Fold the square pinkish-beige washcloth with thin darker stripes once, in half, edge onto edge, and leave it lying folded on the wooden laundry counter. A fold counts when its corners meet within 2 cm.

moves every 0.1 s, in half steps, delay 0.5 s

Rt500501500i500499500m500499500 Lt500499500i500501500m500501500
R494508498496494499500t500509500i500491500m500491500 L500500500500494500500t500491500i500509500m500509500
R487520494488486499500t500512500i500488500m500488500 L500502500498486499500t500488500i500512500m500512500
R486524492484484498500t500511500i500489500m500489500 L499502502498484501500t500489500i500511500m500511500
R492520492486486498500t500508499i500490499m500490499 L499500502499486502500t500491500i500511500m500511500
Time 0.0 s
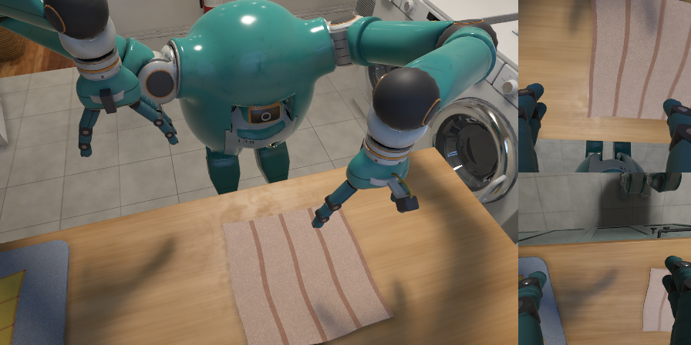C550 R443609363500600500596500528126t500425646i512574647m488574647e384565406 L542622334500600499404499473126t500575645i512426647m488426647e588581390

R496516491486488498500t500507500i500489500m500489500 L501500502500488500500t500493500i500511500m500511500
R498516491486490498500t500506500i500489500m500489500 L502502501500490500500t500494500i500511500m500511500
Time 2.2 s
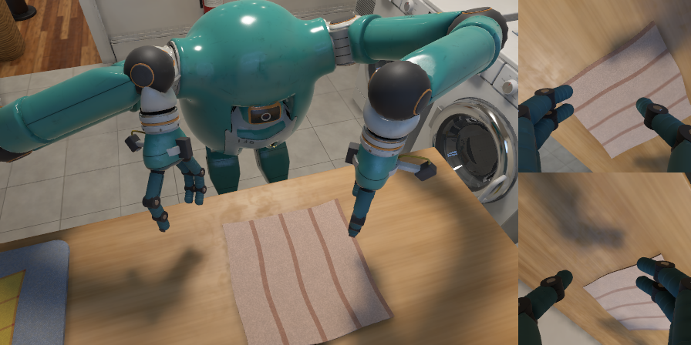C550 R467627338509591460535534587071t500455646i512543647m488543647e391605361 L542624336499600491467491406070t500544646i512457647m488457647e593579395

R547500477505470503500e543478493 L501506504499470502500
R533494484500478500500e528484497 L499500502498478499500
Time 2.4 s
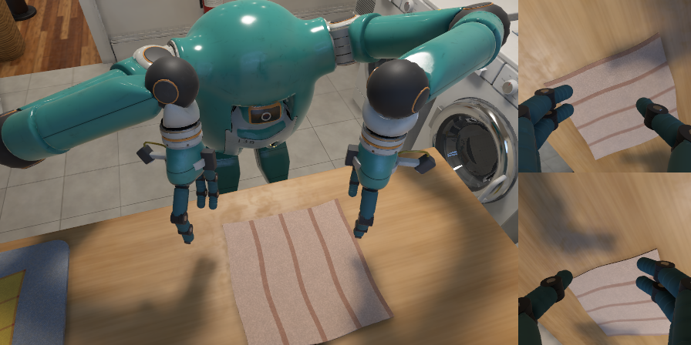C550 R476627334505596472517527595071t500455646i512543647m488543647e401601354 L542624337500599489484489402070t500544646i512457647m488457647e593577396

R521496491498486499500e517490498 L500500500498486499500
L500502500
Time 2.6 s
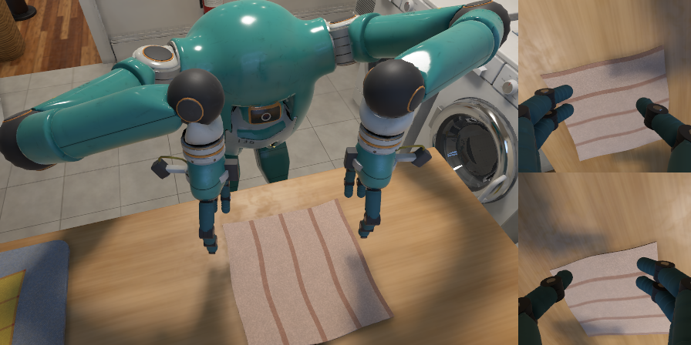C550 R484626330503598482499518598071t500455646i512543647m488543647e411598351 L543624337502599487501487401070t500544646i512457647m488457647e594576397

hold
R498502499500500500500
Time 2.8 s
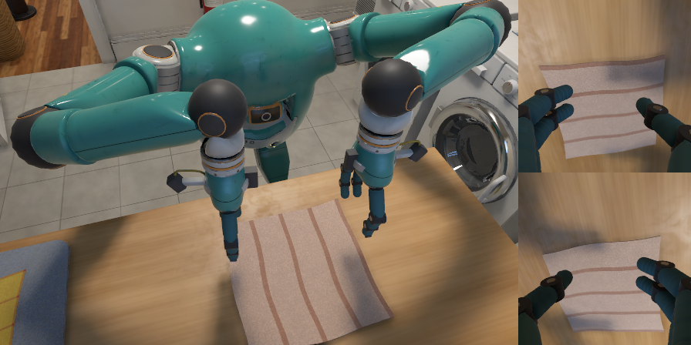C550 R490626328502599487485513598071t500455646i512543647m488543647e418595349 L543625338502599487515487402070t500544646i512457647m488457647e594576397

hold
R500500500
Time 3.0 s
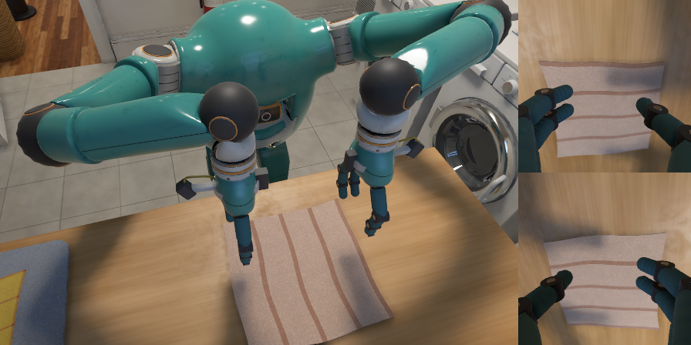C550 R493625326503599487478513597071t500455646i512543647m488543647e422593348 L543625338503599487522486403070t500544646i512457647m488457647e594575398

R502508499502500501500i500501500m500501500 L501508498502500501500t500501500i500499500m500499500
R505526491506500502500 L500526492506498502500
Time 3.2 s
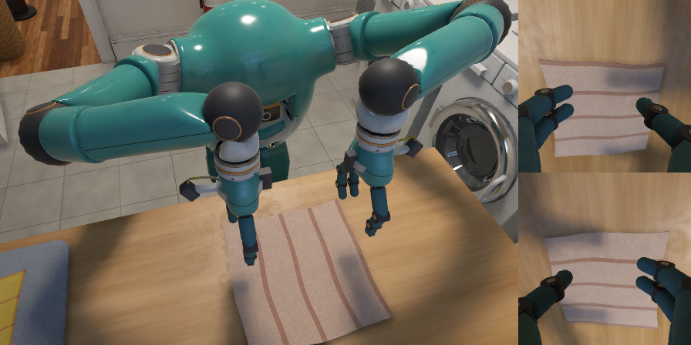C550 R494625326503599487476514596071t500455646i512543647m488543647e423592348 L543625338503599486523486404070t500544646i512457647m488457647e594575398

R508550486510500503500 L500550485512498503500
R511568482514498504500 L499568481514498504500i500499500m500499500
R511580480514498504500 L501578480514498504500
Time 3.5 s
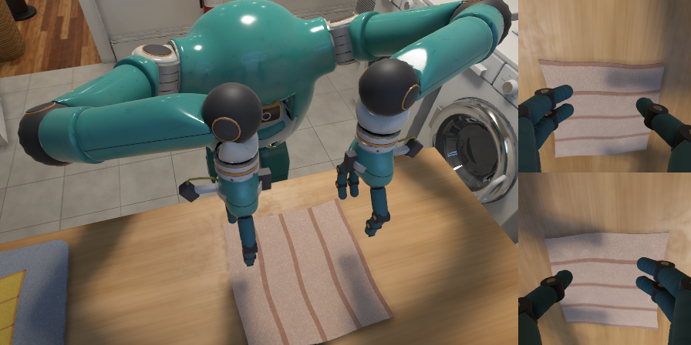C550 R494625326503599487476514596071t500455646i512543647m488543647e422592348 L543625338503599486523486404070t500544646i512457647m488457647e594575398

R508578484512498503500 L500578484512498503500
R507568489508498502500 L501570490508498502500
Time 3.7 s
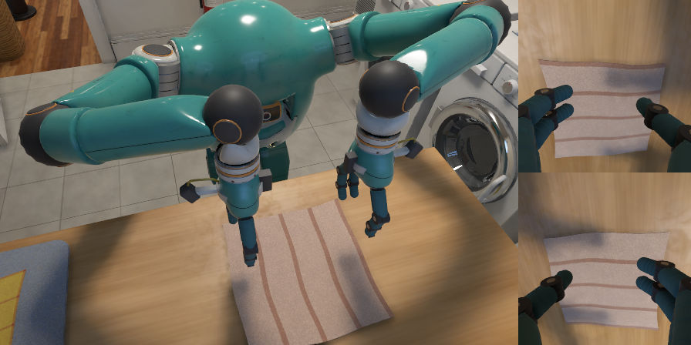C550 R494627326503599488476513596071t500455646i512543647m488543647e423593348 L543627337503599487523487404070t500544646i512457647m488457647e594575397

R503552495504500501500 L500554494503500503500
R501536498 L501534498
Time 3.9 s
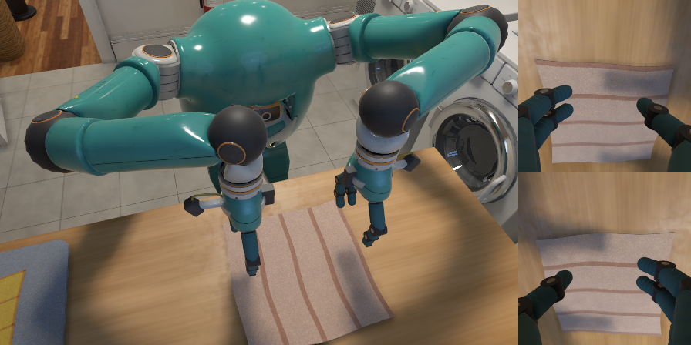C550 R495631324502600491476510597071t500455646i512544647m488544647e424595347 L543631336502600491524491403071t500545646i512457647m488457647e593578395

R500520500500500500500 L500514500500500500500
R499508502
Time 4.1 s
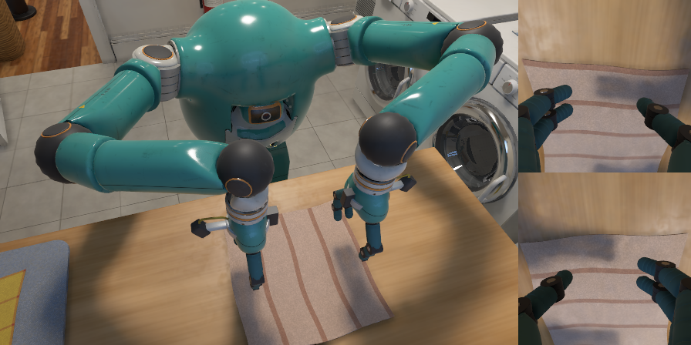C550 R496642322500600498475502597072t500455646i512544647m488544647e426600345 L543642334501600498525498403071t500545646i512457647m488456647e592583392

R499504502 L499500502
R500504500 L499504502
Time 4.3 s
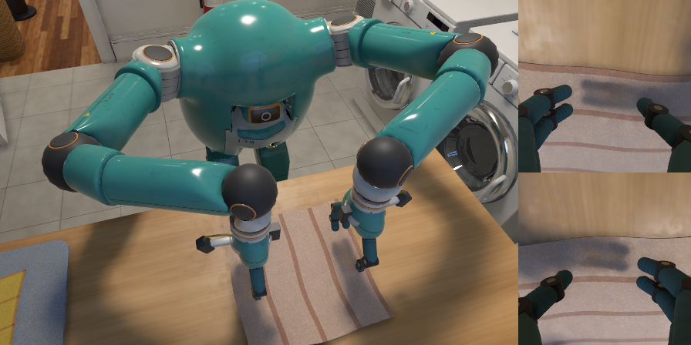C550 R497649321500600500475500597072t500455646i512544647m488544647e427604344 L543649332500600500526500403071t500545646i512456647m488456647e591587389

R500506500 L500506500
L500506500
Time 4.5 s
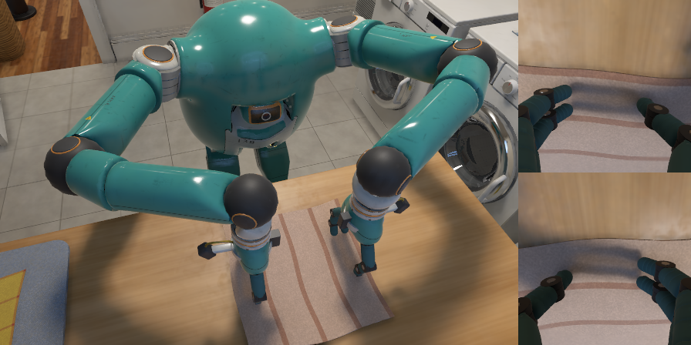C550 R497652321500600501475499597072t500455646i512544647m488544647e427606344 L543652332499600501526501403071t500545646i512456647m488456647e592589389

hold
L500500500
